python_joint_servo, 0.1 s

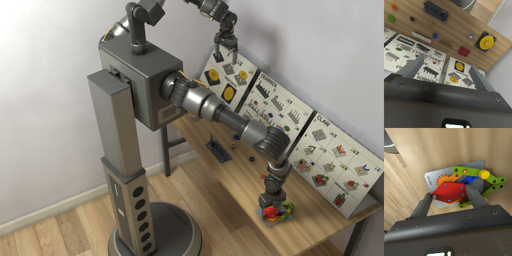R joints 60 78 -123 93 -28 -8 -151, 257 -595 30, 0 0 -100, 95 -30 0, 81. L joints 132 -10 -133 83 -43 46 -173, 538 -12 461, 0 0 -100, 0 100 0, 110. Torso joints 863. Base. Camera -715 -1220 1449, 50 59 -64, 75 -66 -2
right.servo_j([1.053, 1.364, -2.146, 1.615, -0.488, -0.142, -2.638])
right.gripper.move(0.081)
left.servo_j([2.301, -0.182, -2.316, 1.446, -0.743, 0.811, -3.012])
left.gripper.move(0.110)
torso.move(0.863)
base.move(0.000, 0.000, 0.000)

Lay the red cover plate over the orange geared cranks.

right.servo_j([1.050, 1.357, -2.148, 1.608, -0.489, -0.137, -2.642])
right.gripper.move(0.096)
left.servo_j([2.300, -0.183, -2.316, 1.444, -0.743, 0.812, -3.012])
